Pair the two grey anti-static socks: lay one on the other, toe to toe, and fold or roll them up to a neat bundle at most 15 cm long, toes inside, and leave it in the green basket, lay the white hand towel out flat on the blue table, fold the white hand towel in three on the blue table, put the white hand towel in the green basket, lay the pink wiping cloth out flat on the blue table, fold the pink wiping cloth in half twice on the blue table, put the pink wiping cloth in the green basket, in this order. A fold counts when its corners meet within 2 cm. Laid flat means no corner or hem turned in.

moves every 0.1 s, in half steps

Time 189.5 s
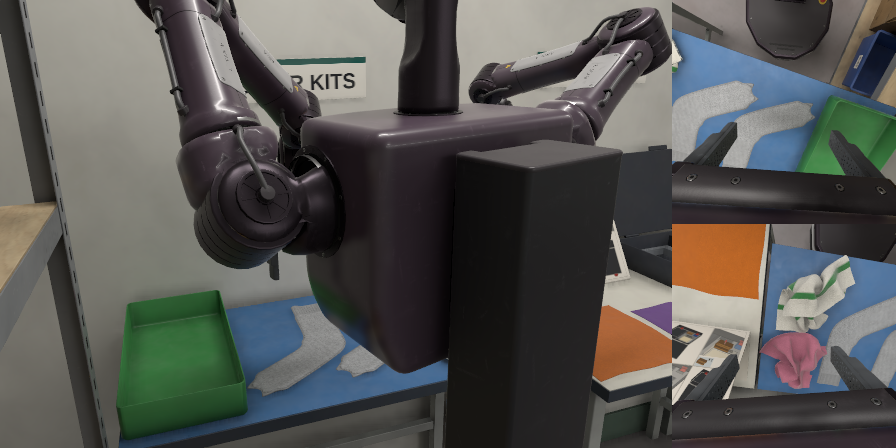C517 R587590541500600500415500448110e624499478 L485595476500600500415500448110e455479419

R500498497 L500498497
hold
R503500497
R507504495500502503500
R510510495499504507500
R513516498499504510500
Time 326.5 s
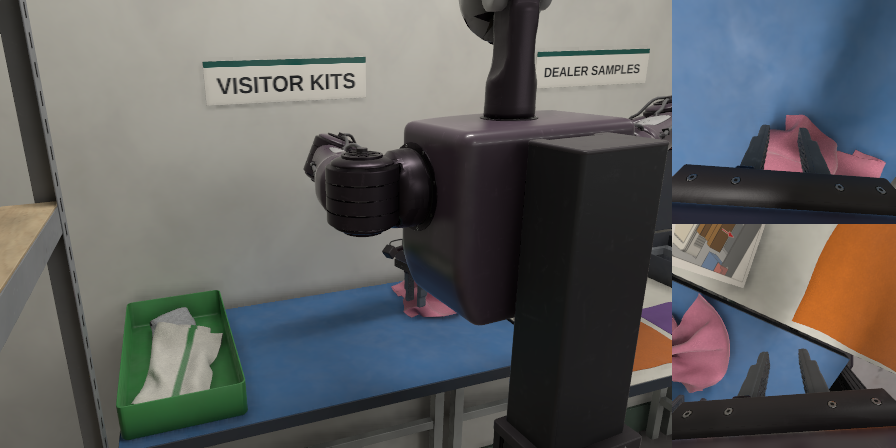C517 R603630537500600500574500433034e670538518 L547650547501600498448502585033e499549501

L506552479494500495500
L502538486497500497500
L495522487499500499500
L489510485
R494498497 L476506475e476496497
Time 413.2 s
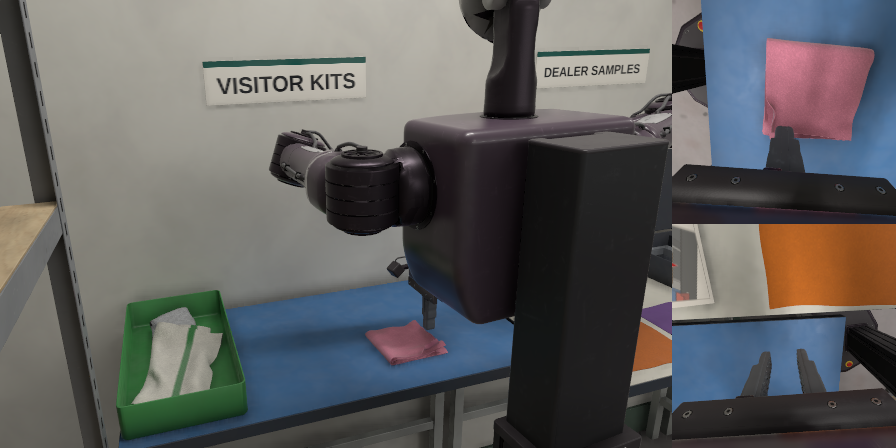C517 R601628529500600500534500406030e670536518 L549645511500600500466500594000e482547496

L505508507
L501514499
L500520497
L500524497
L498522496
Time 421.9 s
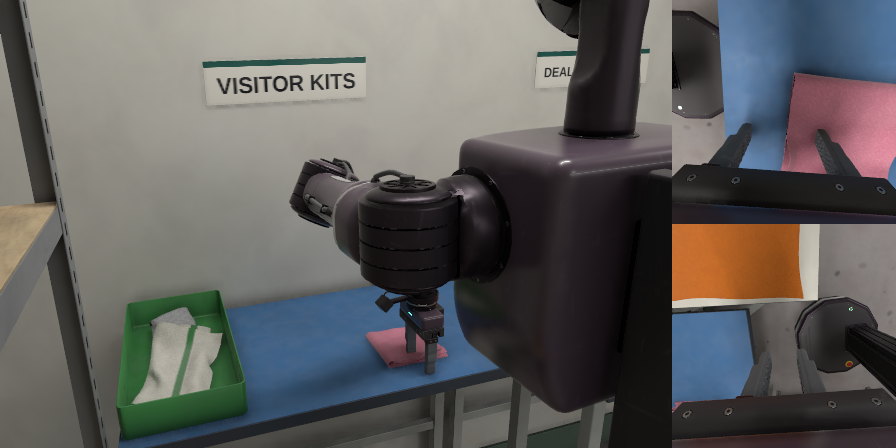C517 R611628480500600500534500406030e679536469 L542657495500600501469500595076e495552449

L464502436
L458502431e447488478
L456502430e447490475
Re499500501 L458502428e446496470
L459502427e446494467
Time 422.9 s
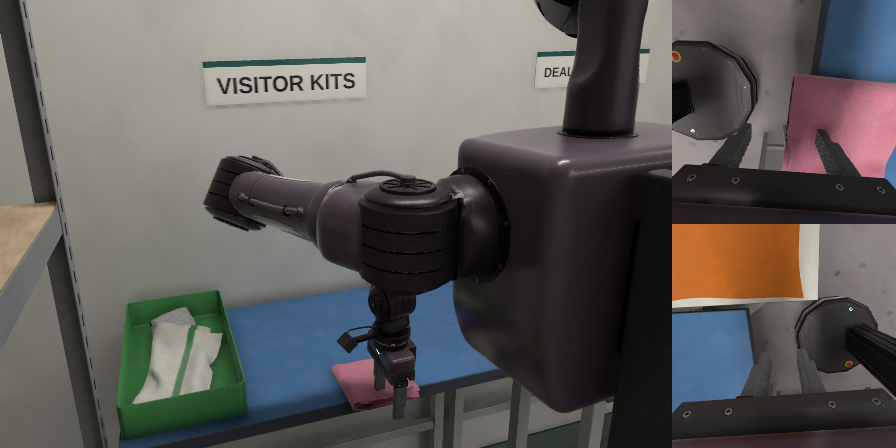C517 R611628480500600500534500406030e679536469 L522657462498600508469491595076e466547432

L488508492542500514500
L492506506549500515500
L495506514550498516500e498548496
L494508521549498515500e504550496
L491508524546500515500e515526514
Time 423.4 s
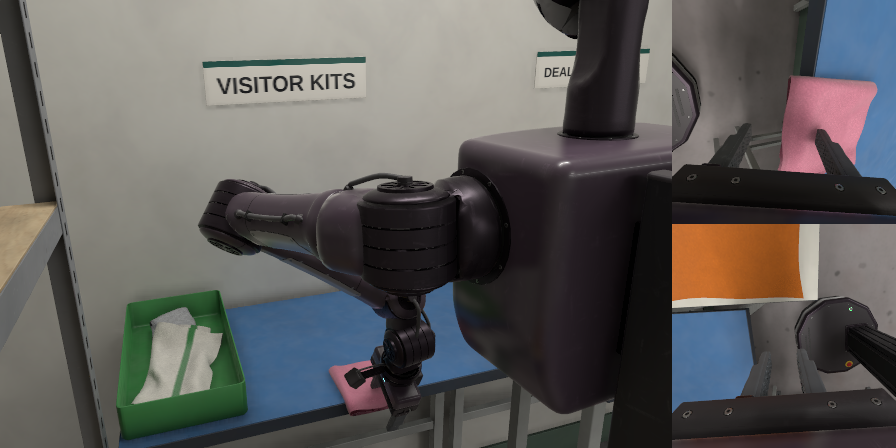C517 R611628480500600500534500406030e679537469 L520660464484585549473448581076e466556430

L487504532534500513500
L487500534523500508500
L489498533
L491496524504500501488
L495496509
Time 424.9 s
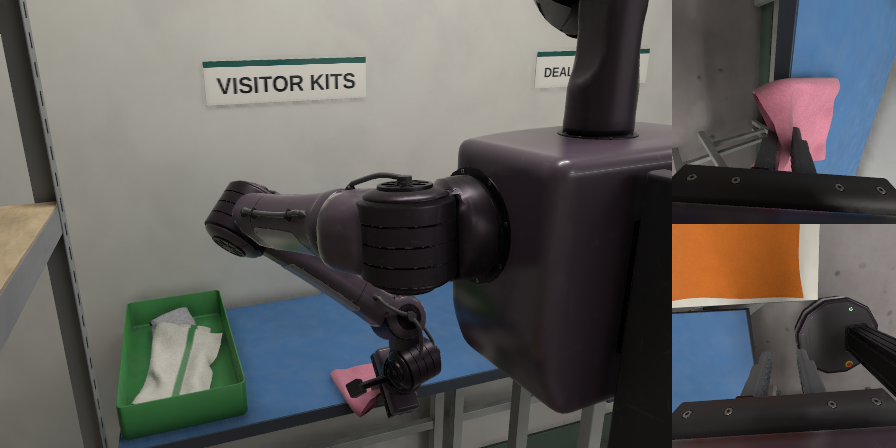C517 R611628480500600500534500406030e679537469 L518657469479573565477432569013e467556432

L501494490500500500494
hold
L500500494500500500495
L500502497500500500495
hold
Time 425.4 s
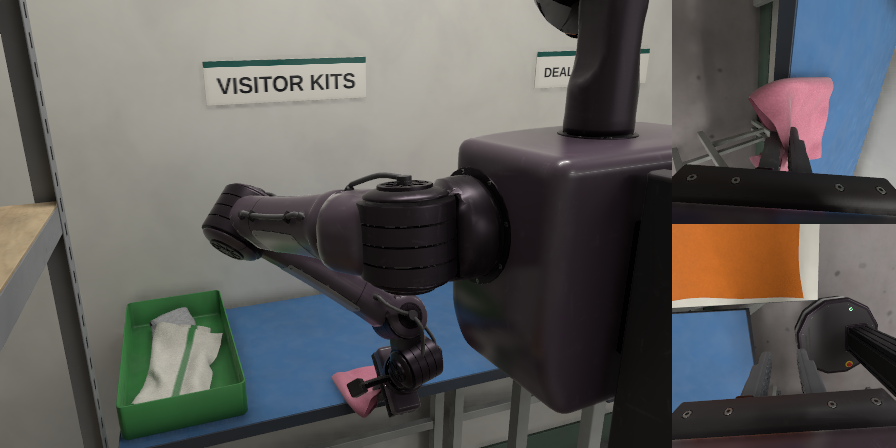C517 R611628480500600500534500406030e679537469 L518656468478573565477431569008e467557431

L500500494
L500494494
L500488497
L499484499
L499488499
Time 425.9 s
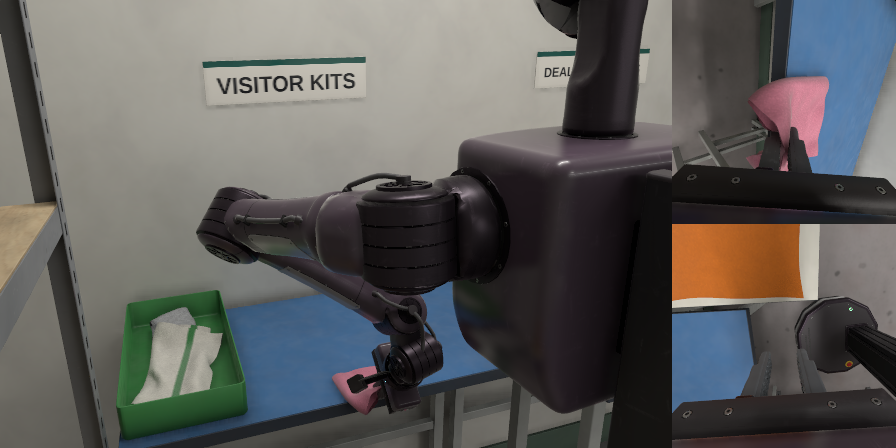C517 R611628480500600500534500406030e679537469 L518654468479573565477432569008e465558429

hold
hold
hold
L499478499499500499500e488498489
L494456503496500499500e473502473
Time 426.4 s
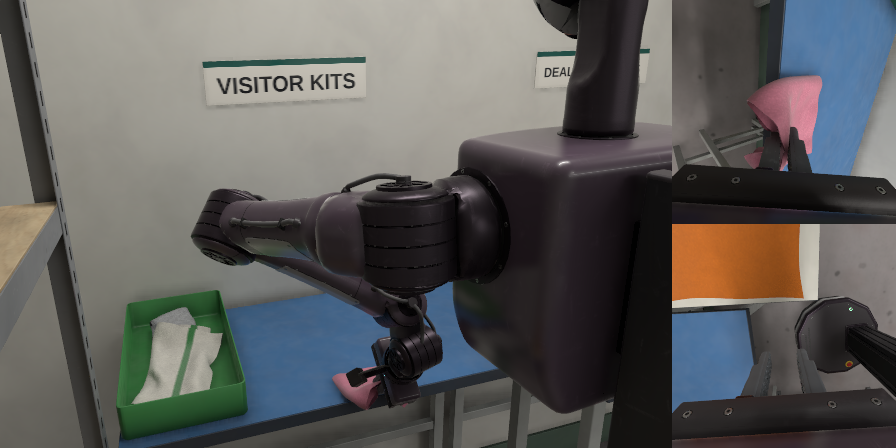C517 R611628480500600500534500406030e679537469 L518650468479574564477433570008e463558427

L479444508494500497500e464488456
L462442514493500499500e464466459
L444446522491500498500e460444449
L429454530491500498500e459438435
L422460531491500498500e462446432
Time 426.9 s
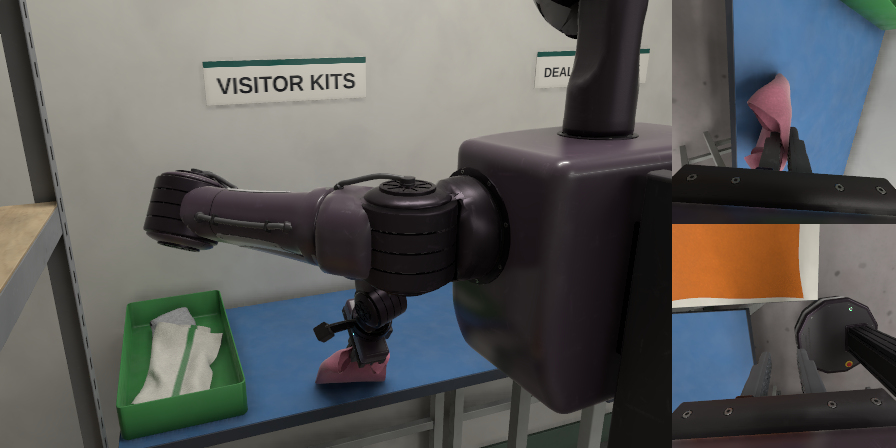C517 R611628480500600500534500406030e679537469 L504636474481579558476439575008e452547413

L421460533493500496500
L421460533493500496500
L418460533491500498500
L418458533491498498500
L421456533491498498500
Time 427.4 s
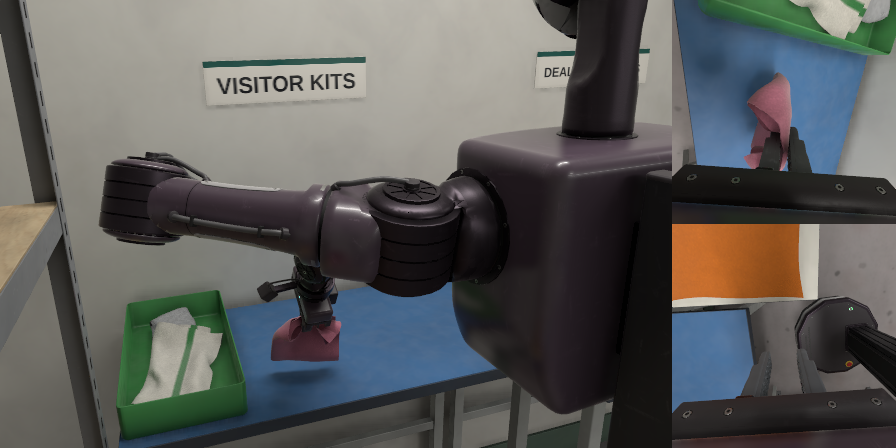C517 R610628480500600500534500406030e679537469 L481625484483584551473446580008e446539397

L421456533494500497500
L421456533494500497500e499478486
L422456531493500499500
L422454531493500499500
L423456530493498499500
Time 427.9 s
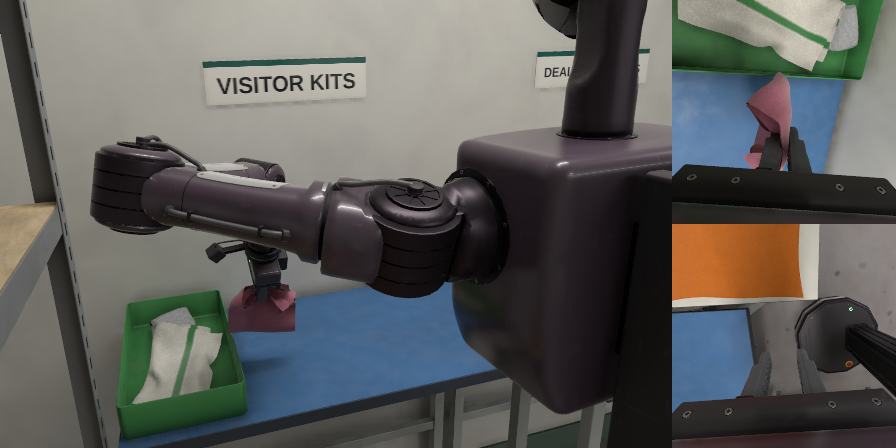C517 R610628480500600500534500406030e679537469 L459613493485588546472452583008e446534393

L429458530493498499500
L443466523496500499500
L458474516497500500500
L478484507
hold
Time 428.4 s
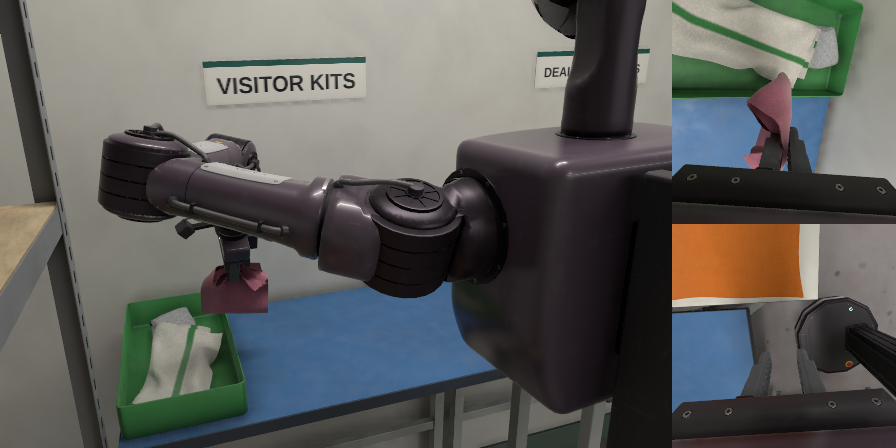C517 R610628480500600500534500406030e679537469 L447606499486589542472455585008e447532396

L501498499500500500500
L501500499
hold
hold
hold
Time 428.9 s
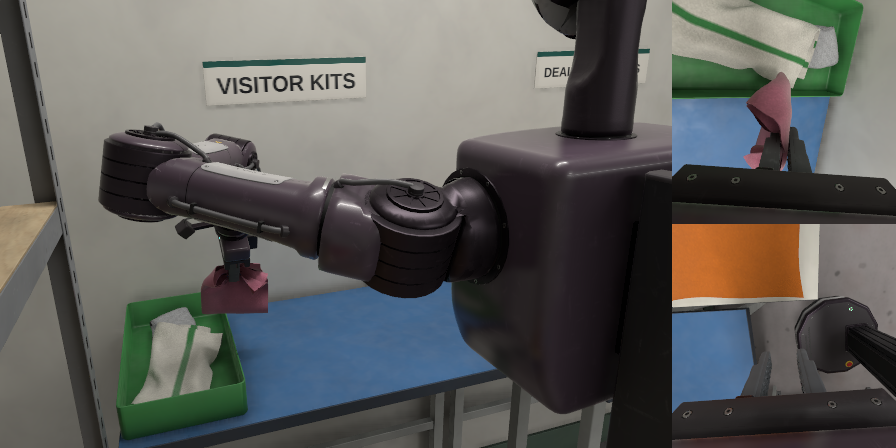C517 R610628480500600500534500406030e679537469 L447607499486590542472455585008e447532396

hold
hold
L480502506499500499500
L455506516497500497500
L432512527496500499500
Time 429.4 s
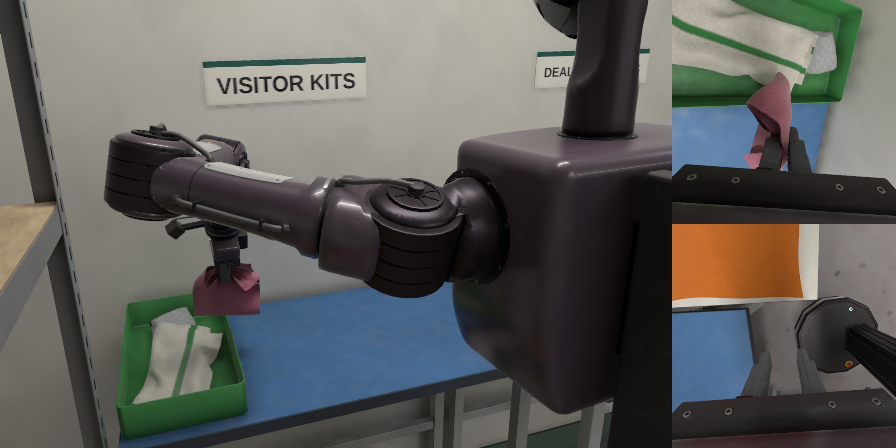C517 R610628480500600500534500406030e679537469 L440608501487590541472457586007e448532399

L419514534497500500500
L411516537496500499500e525504564
L409516536
L415516533497498500500
L426524524
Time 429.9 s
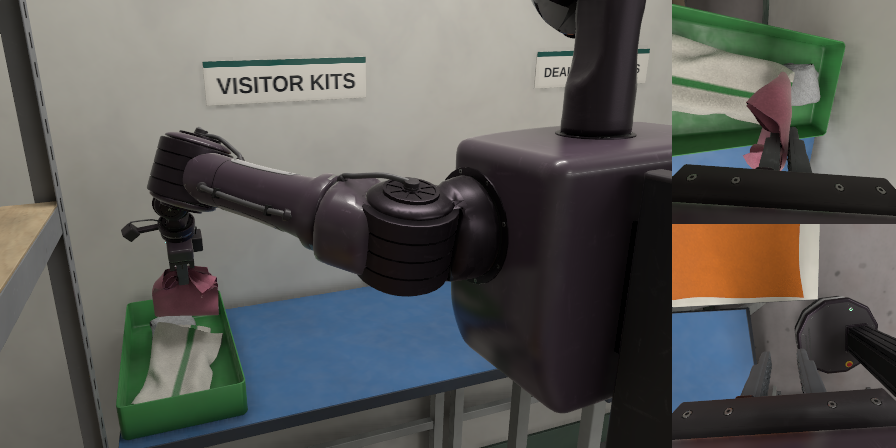C517 R610628480500600500534500406030e679537469 L416613512488592537471461587007e455535416

L451536503503500503500
L477552478506500503500
L497560451509500502500
L514564432510500504500
L524562424511500502500
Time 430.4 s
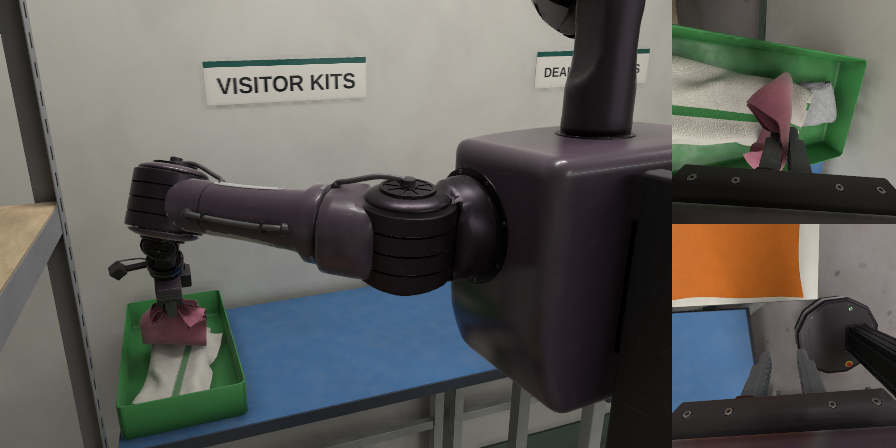C517 R610628480500600500534500406030e680537469 L413629501486589543472455585007e449542407

Re496498504 L530562424511500502500e470520412
L528562428509500502500e480518427
L526562431509500502500e486520438
L522554441507500501500e492520452
L516546450506500500500
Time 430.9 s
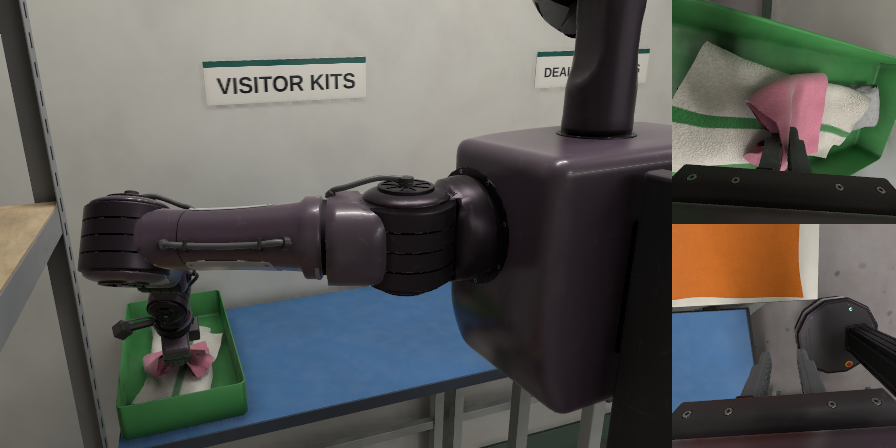C517 R610628480500600500534500406030e679536469 L419646483484585550473448581007e444548386

L513532463
L510520474501500501510
L507508487500500500505
L501500496500500500500
L501498499
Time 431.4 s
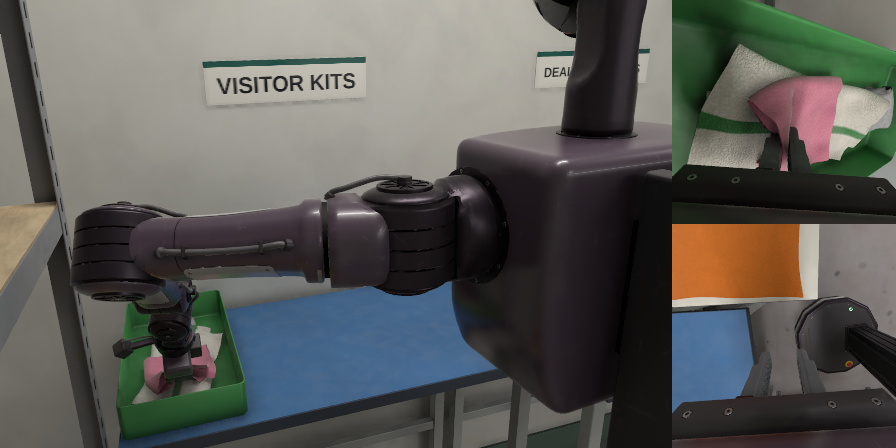C517 R610628480500600500534500406030e679536469 L421650479483585551473447580012e444549381

hold
hold
L501496499500500500519
L503494497
L504488496
L504480493497500500500
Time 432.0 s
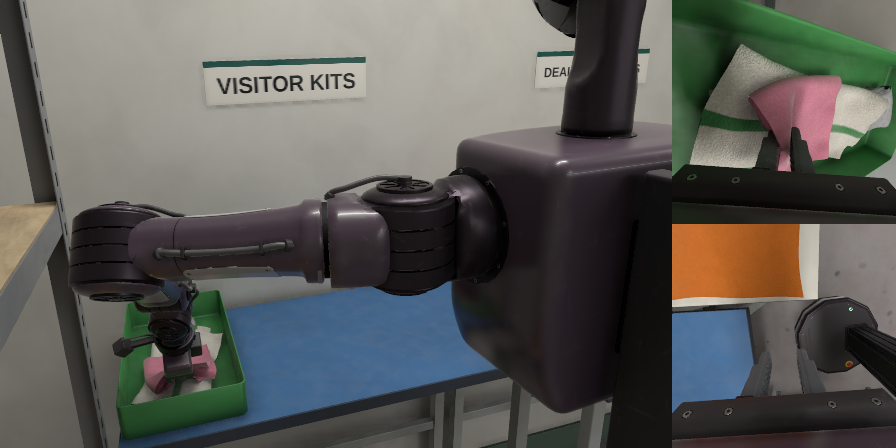C517 R610628480500600500534500406030e679536469 L421649478484585550473447581018e444549380

L504474487491500498500
L504460490480500492500
L503444497468500490500
L500430503460500487500
L499424504454500485500e521452610
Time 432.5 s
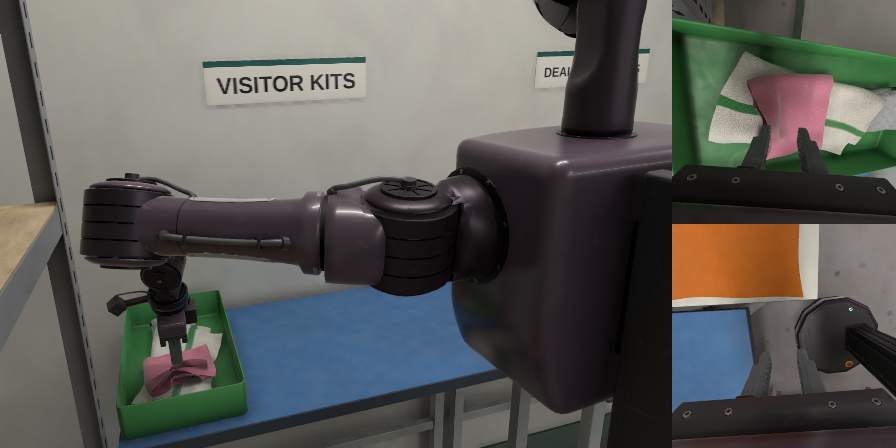C517 R610628480500600500534500406030e679536469 L421635477492596526470472591032e444543388

L502430504458500486500e530456612
L502442504468500490500
L503468500483500495500
L503488497493500499500
hold
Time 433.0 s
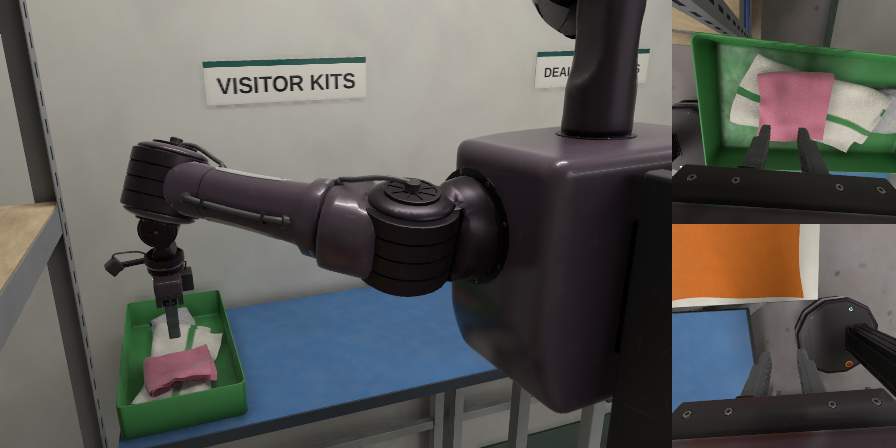C517 R610628480500600500534500406030e679537469 L421625478498600507469493595032e450536406

hold
hold
hold
hold
L504498498
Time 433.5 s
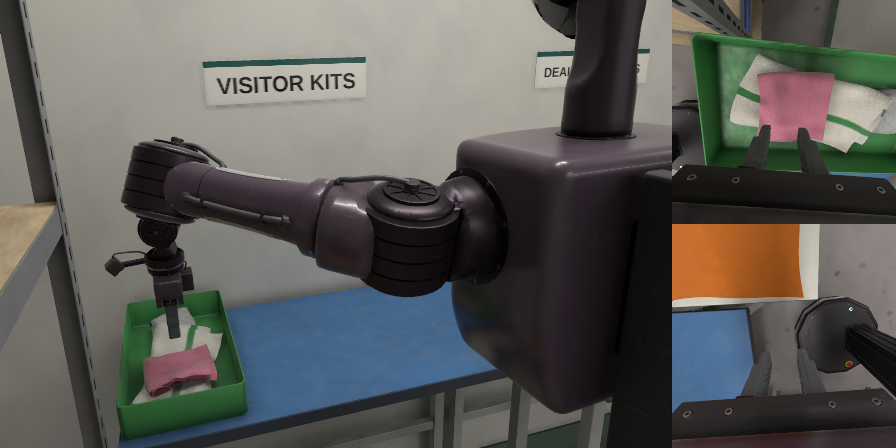C517 R610628480500600500534500406030e679536469 L421625478498600507469493595032e450536406

hold
hold
hold
L500488497500500500540
L500480497500500500540
L503476497501500501540
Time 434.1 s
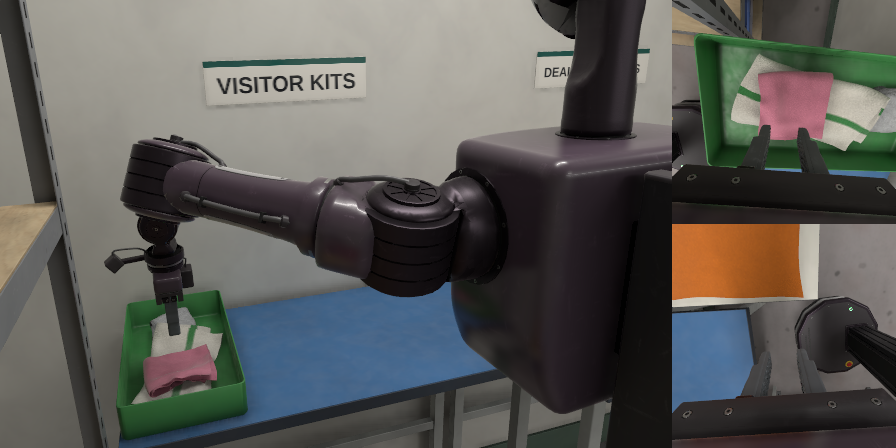C517 R610628480500600500534500406030e679536469 L421623478498600506469493595032e450535406

L503476497501500501540
L503480497500500500540
L501486499499500499535
L501492501500500500500
hold
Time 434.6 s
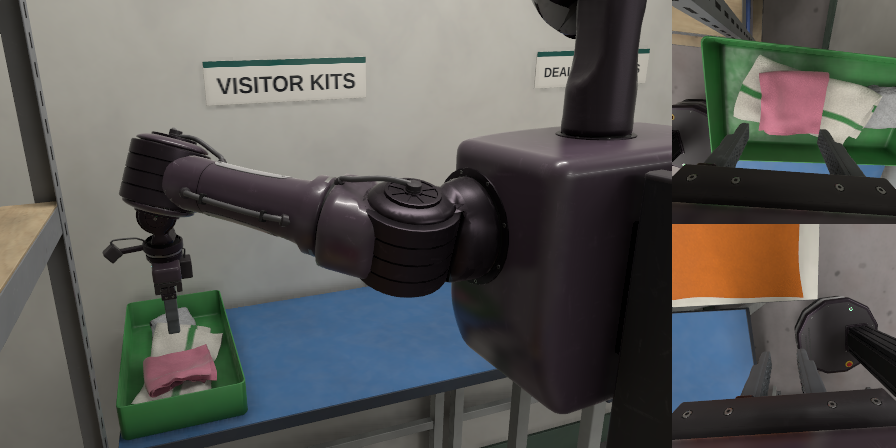C517 R610628480500600500534500406030e679536469 L421619478498600507469493595082e450534406

hold
L501498496
hold
hold
hold
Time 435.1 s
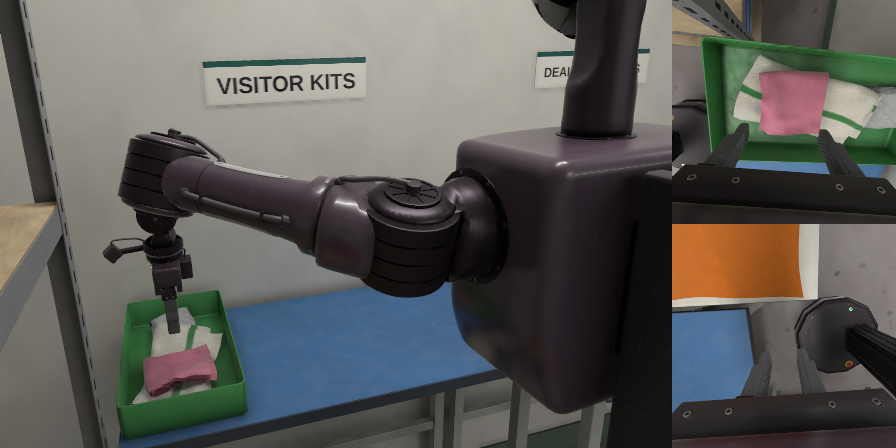C517 R610628480500600500534500406030e679536469 L421619478498600507469493595082e450534405

hold
hold
hold
hold
hold
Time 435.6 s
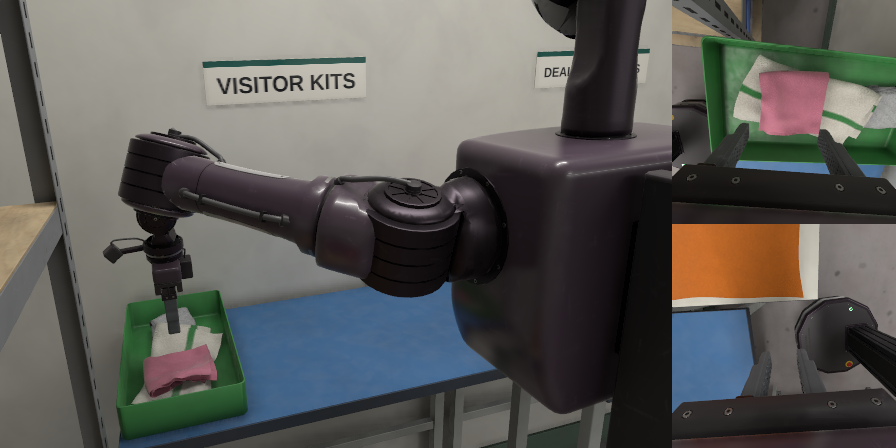C517 R610628480500600500534500406030e679536469 L421619478498600507469493595082e450534405

done
